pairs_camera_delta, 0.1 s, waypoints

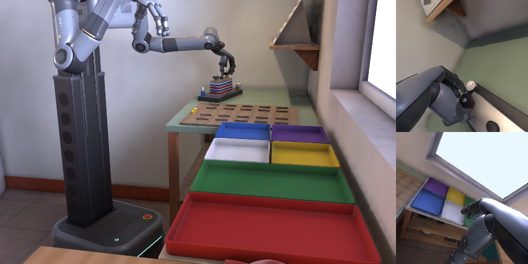R -154 -320 1236, 0 96 28, 88 13 -46, 96, tips 17 -13 122, 29 106 123, 6 107 125, -18 107 121. L 154 -321 2090, 0 96 28, -77 18 -61, 35, tips 18 -20 123, 26 -73 125, 6 -70 124, -14 -43 56. Base. Camera 1198, 0 -96 -28

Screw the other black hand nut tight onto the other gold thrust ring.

R: position x=+1 y=+0 z=+0 | L: position x=+15 y=-7 z=+24 rotation rx=+0.2 ry=+0.5 rz=+0.2 grip=-12 thumb thumb_x=+0 thumb_y=-1 thumb_z=+0 index index_x=+0 index_y=+0 index_z=+0 middle middle_x=+0 middle_y=+0 middle_z=+0 ring ring_x=+0 ring_y=+0 ring_z=+0 | base forward=+0 left=+0 turn_left=+0.0
